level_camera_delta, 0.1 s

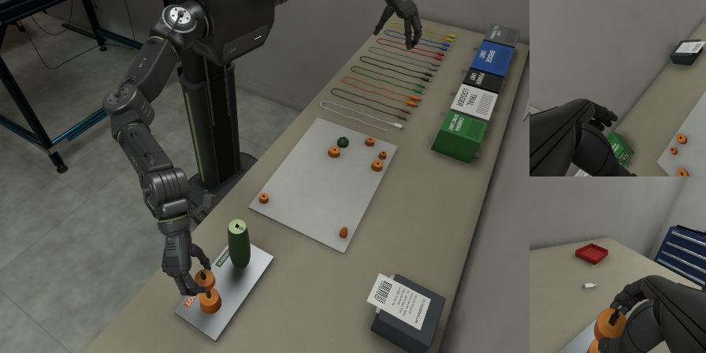R -126 689 338, 42 90 -10, -22 0 -97, 34, tips 13 14 104, 20 61 105, 4 61 105, -8 36 47, -18 35 43. L 328 457 882, 0 100 0, -71 0 70, 81, tips 13 10 103, 18 -89 104, 3 -90 105, -11 -90 102, -24 -88 86. Base. Camera 828, 0 75 67, 100 0 0

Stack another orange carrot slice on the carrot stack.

R500546500500500500485t501514497i498493498m500492498r500500500l500500500 L500500500500500500500 B500500500
